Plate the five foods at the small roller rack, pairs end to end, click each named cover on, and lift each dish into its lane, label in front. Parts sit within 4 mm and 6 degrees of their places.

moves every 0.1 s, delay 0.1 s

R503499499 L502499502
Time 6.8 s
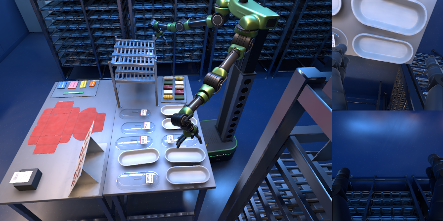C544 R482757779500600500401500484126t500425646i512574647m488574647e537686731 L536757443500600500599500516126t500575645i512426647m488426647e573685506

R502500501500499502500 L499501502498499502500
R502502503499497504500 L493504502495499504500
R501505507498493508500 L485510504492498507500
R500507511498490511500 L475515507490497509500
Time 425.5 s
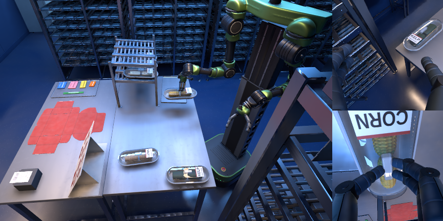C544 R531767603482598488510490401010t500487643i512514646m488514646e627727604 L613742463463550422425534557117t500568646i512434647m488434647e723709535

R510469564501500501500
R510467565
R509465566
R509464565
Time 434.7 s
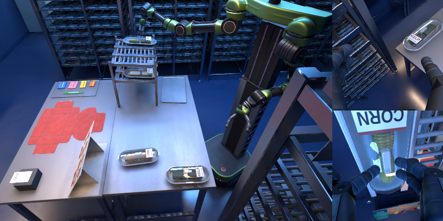C544 R441690693472595483510485402026t500478645i512520646m488521646e532658645 L612742463464550422425534557117t500568646i512434647m488434647e723709535

R502471499t500496500i500505500m500504500
R502472499
R502476499
hold
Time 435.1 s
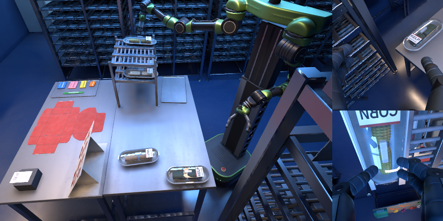C544 R441681693472595483510485402033t500474645i512525646m488524647e531653646 L612742463464550422425534557117t500568646i512434647m488434647e723709535

R502492500
R502496500
hold
hold
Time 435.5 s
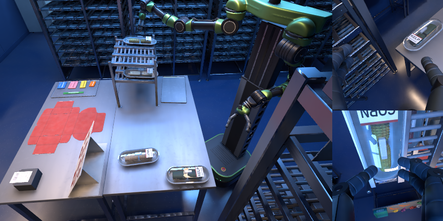C544 R441680693472595483510485402034t500474645i512525646m488525647e531652646 L612742463464550422425534557117t500568646i512434647m488434647e723709535

hold
B503500506
B508500517
B514501529
B519502540
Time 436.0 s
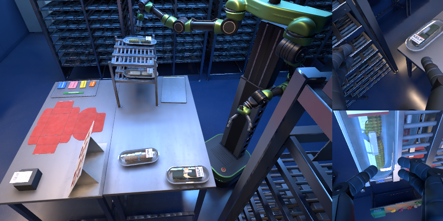C544 R431680678473594481516485402034t500474645i512525646m488525647e525652638 L616742459468550419422534552117t500568646i512434647m488434647e722709536

B524502550
B528502559
B532503566
B534504572
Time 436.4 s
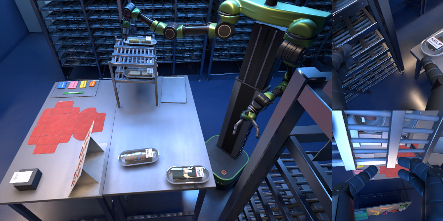C544 R404681625477595477534485407034t500474645i512525646m488525647e505652606 L626742444484550415414534537117t500568646i512434647m488434647e717709540

B535504576
B536504578
B537504578
B536504576
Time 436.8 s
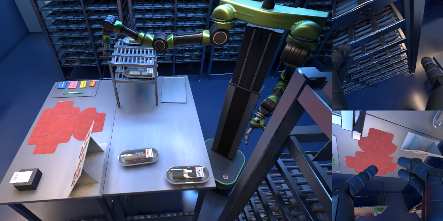C544 R387680563483595473552485416034t500474645i512525646m488525647e488652559 L642742430501551414408534519117t500568646i512434647m488434647e710709544

B533504571
B530503565
B527502558
B523502549
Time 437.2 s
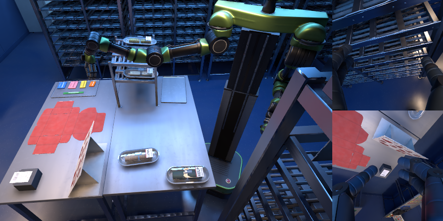C544 R383680500488595470568486428034t500474645i512525646m488525647e483652517 L659742420518551416406534500117t500568646i512434647m488434647e703709546

B518502538
B513501527
B507500516
hold
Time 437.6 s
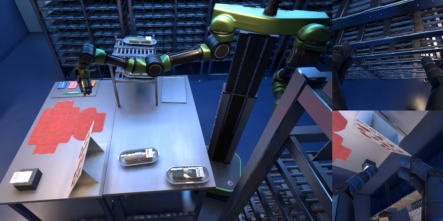C544 R385680471491595469574486434034t500474645i512525646m488525647e483652498 L667742417526551418406534492117t500568646i512434647m488434647e701709546

hold
hold
hold
hold
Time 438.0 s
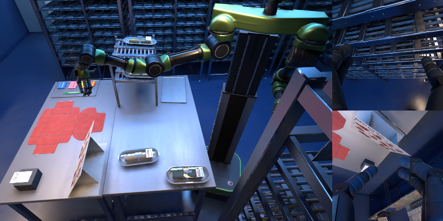C544 R385680473491595469574485434034t500474645i512525646m488525647e483652498 L667742419526550417406534492117t500568646i512434647m488434647e700709546

hold
hold
hold
hold
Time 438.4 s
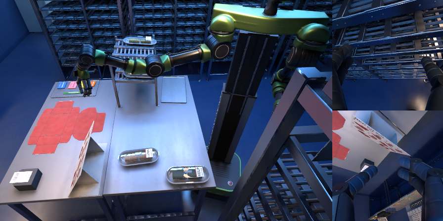C544 R385680472491595469574486434034t500474645i512525646m488525647e483652498 L667742417526551418406534492117t500568646i512434647m488434647e700709546

hold
hold
hold
hold
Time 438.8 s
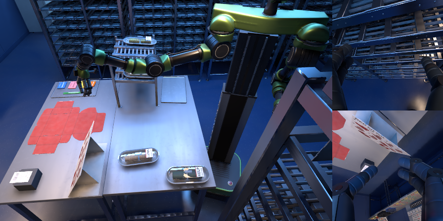C544 R385680473491595469574485434034t500474645i512525646m488525647e483652498 L667742418526550418406534492117t500568646i512434647m488434647e700709546

R507506499500501500500
R512515499500503500500
R521530497501505500500
R528541496501507499500
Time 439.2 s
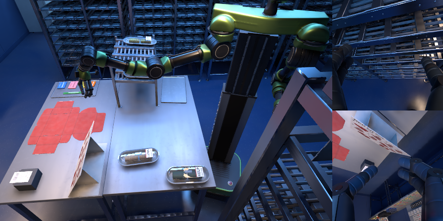C544 R388685472490595469572486432034t500474645i512525646m488525647e485659497 L667742418526551418406534492117t500568646i512434647m488434647e700709546

R534550494501509499500
R537554493501510499500
R539557492501510499500
R539558492501510499500
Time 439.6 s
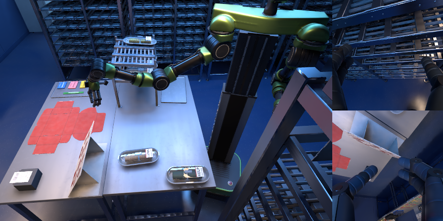C544 R399702469488595472564486425034t500474645i512525646m488525647e494679496 L667742418526551418406534492117t500568646i512434647m488434647e700709546

R539558493501510498500
R538558493501510498500
R538558493501510498500
R538558492501509499500
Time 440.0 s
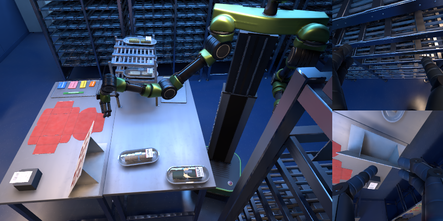C544 R411721467486596474555486418034t500474645i512525646m488525647e505694495 L667742418526551418406534492117t500568646i512434647m488434647e700709546

R538558492502510499500
R539558492502510499500
R539558492501510499500
R538557492501510499500
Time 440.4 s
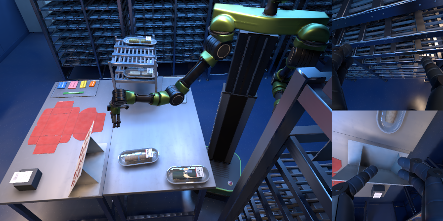C544 R423741464484596478545487412034t500474645i512525646m488525647e516705495 L667742418526551418406534492117t500568646i512434647m488434647e701709546

R538557493501510499500
R538558492501510499500
R538558493501510499500
R538558492501509499500
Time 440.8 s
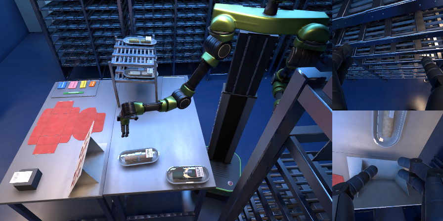C544 R434760461483597481535487407034t500474645i512525646m488525647e526712496 L667742418526551418406534492117t500568646i512434647m488434647e701709546

R538557492501509499500
R538557492501510499500
R537555493501510499500
R535552494501509499500
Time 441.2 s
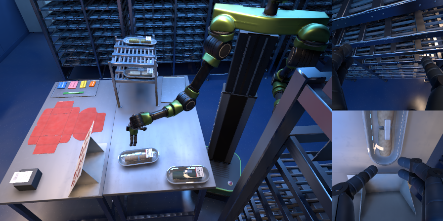C544 R446779458482597484524488404034t500474645i512525646m488525647e534717496 L667742418526551418406534492117t500568646i512434647m488434647e701709546

R528542495501507499500
R521531496501505499500
R513518498
hold
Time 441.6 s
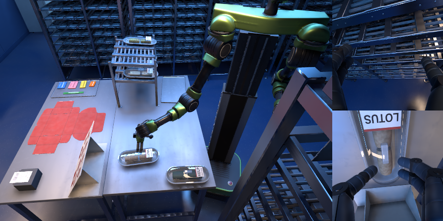C544 R454791456482597486518489402034t500474645i512525646m488525647e537718495 L667742418526551418406534492117t500568646i512434647m488434647e701709546

hold
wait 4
R500499500
hold
hold
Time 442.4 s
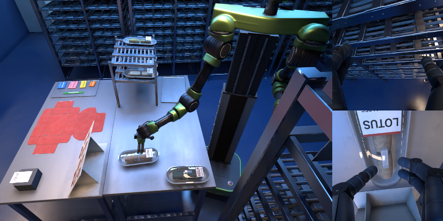C544 R454792456482597486518489402034t500474645i512525646m488525647e537718495 L667742418526551418406534492117t500568646i512434647m488434647e701709546

R500499501
hold
hold
R497504501499501500500
R494511500
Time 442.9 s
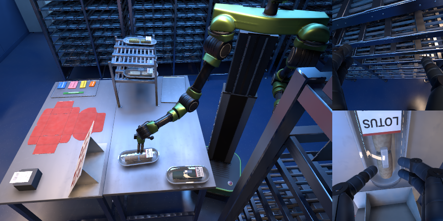C544 R454792456482597486517489402034t500474645i512525646m488525647e536717495 L667742418526551418406534492117t500568646i512434647m488434647e701709546

R493520500
R494526500
R497525501
R499520501
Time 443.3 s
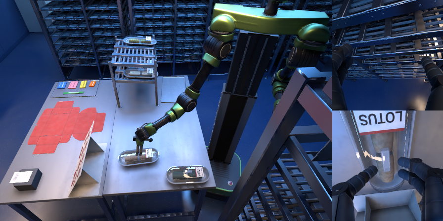C544 R451800456482597486517489402034t500474645i512525646m488525647e532715493 L667742418526551418406534492117t500568646i512434647m488434647e701709546

R501512501
hold
hold
Rt500503500i500496500m500496500
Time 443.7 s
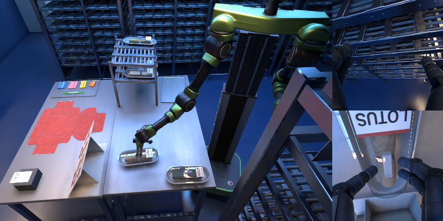C544 R451802456482597486517489402034t500474645i512525646m488525647e531714492 L667742418526551418406534492117t500568646i512434647m488434647e701709546

Rt500511500i500489500m500488500
Ri500489500m500488500
R502501500t500512500i500489500m500490500
Rt500507497i500494498m500494498
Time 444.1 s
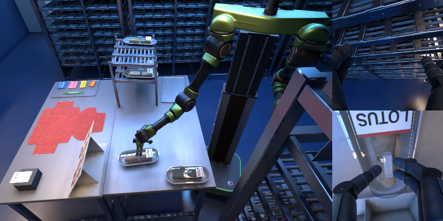C544 R451802456482597486517489402014t500484645i512516647m488515647e531714492 L667742418526550418406534492117t500568646i512434647m488434647e701709546

Rt500516492i500487494m500486494
Rt500525485i500480490m500478489
R501498501t500520489i500485493m500483492
R501496501t500519491i500485494m500483493
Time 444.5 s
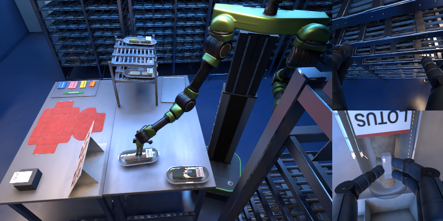C544 R451803456482597486517489402010t500487643i512514645m488513646e531714492 L667742418526551418406534492117t500568646i512434647m488434647e701709546

R501493501i500484494
R501492501t500520490i500483493m500482492
R501492501t500523487i500480491m500479490
Rt500526486i500478490m500477489
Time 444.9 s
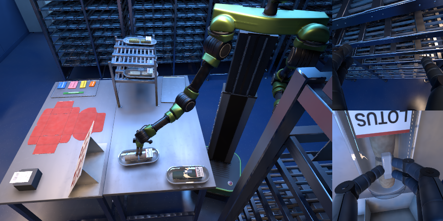C544 R451802456482597486517489402010t500486644i512513646m488513646e531714492 L667742418526551418406534492117t500568646i512434647m488434647e701709546

Rt500527484i500477488m500476488
R501495500
Rt500527485
hold
